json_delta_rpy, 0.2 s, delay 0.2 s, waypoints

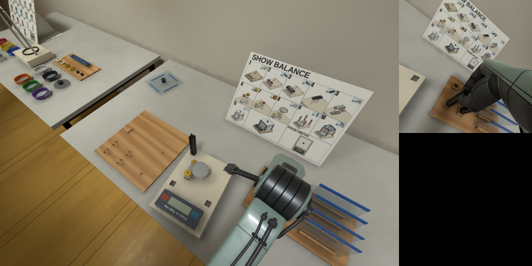R 629 131 125, 0 0 -100, 97 23 0, 0, tips 20 43 148, 22 70 149, 9 53 77, -13 50 68. Base. Camera 347 68 661, 34 50 -79, 80 -60 -3

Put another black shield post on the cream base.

{"arm": {"position": {"x": 0.2, "y": 0.1, "z": 19.5}, "rotation": {"roll": 0.0, "pitch": 0.3, "yaw": 0.7}, "grip": 0.01, "thumb": {"thumb_x": 1.4, "thumb_y": 8.9, "thumb_z": -2.7}, "index": {"index_x": 1.5, "index_y": -8.9, "index_z": -3.0}, "middle": {"middle_x": 0.0, "middle_y": 0.0, "middle_z": -0.2}, "ring": {"ring_x": 0.0, "ring_y": 0.0, "ring_z": -0.2}}, "base": {"forward": -0.2, "left": 0.0, "turn_left": 0.0}}
